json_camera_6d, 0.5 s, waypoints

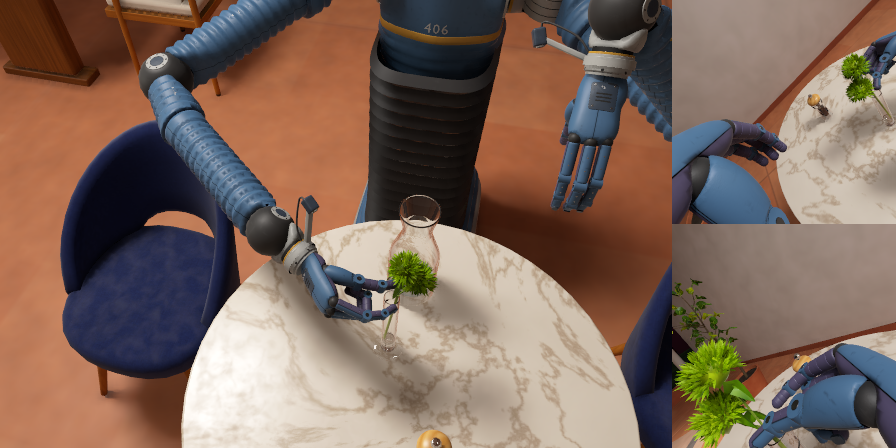R 89 119 919, 98 18 10, -8 79 -61, 17, tips 16 18 145, 15 64 142, 7 36 78, -9 31 70. L 349 -84 851, 4 61 79, 27 -77 58, 116, tips 15 27 139, 23 -111 142, 6 -111 142, -11 -112 137. Camera 1003, -4 -62 -79
{"right": {"position": [0.089, 0.119, 0.919], "rotation": [0.190, -0.589, -0.785, -0.077, 0.789, -0.610], "gripper": 0.017, "thumb": [0.016, 0.018, 0.145], "index": [0.015, 0.064, 0.142], "middle": [0.007, 0.036, 0.078], "ring": [-0.009, 0.031, 0.070]}, "left": {"position": [0.349, -0.084, 0.851], "rotation": [-0.963, -0.191, 0.192, 0.269, -0.766, 0.584], "gripper": 0.116, "thumb": [0.015, 0.027, 0.139], "index": [0.023, -0.111, 0.142], "middle": [0.006, -0.111, 0.142], "ring": [-0.011, -0.112, 0.137]}}

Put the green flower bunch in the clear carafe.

{"right": {"position": [0.084, 0.121, 0.918], "rotation": [0.189, -0.590, -0.785, -0.077, 0.788, -0.611], "gripper": 0.016, "thumb": [0.015, 0.017, 0.145], "index": [0.015, 0.064, 0.142], "middle": [0.006, 0.035, 0.079], "ring": [-0.009, 0.031, 0.070]}, "left": {"position": [0.349, -0.084, 0.851], "rotation": [-0.963, -0.191, 0.193, 0.269, -0.767, 0.583], "gripper": 0.116, "thumb": [0.015, 0.027, 0.139], "index": [0.023, -0.111, 0.142], "middle": [0.006, -0.111, 0.142], "ring": [-0.011, -0.112, 0.137]}}
